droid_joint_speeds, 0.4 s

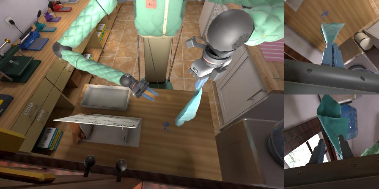R joints 48 50 -82 123 118 15 -64, 636 10 218, 50 86 0, -86 50 0, 33. L joints 101 47 -88 111 100 -96 97, 720 176 469, 0 0 -100, -54 84 0, 2. Torso joints 821. Base. Camera 1025 19 868, -52 -10 -85, -11 99 -5

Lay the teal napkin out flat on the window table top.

[0.08, -0.06, -0.09, -0.02, 0.11, 0.10, -0.09, 0.70, 0.01, 0.01, -0.03, -0.01, -0.01, 0.01, 0.67, 1.00, 0.005, 0.000, 0.000, 0.000]
